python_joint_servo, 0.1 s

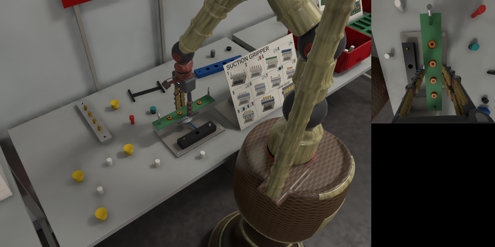R joints -11 4 38 105 -1 32 109, 480 83 116, 0 -1 -100, 99 -13 0, 49. Torso joints 284. Base. Camera -210 732 1018, 50 -47 -72, -69 -72 -1
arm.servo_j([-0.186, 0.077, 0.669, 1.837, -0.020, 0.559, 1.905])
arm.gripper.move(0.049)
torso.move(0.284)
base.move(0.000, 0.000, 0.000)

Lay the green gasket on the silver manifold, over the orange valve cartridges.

arm.servo_j([-0.184, 0.076, 0.669, 1.837, -0.013, 0.559, 1.897])
arm.gripper.move(0.068)
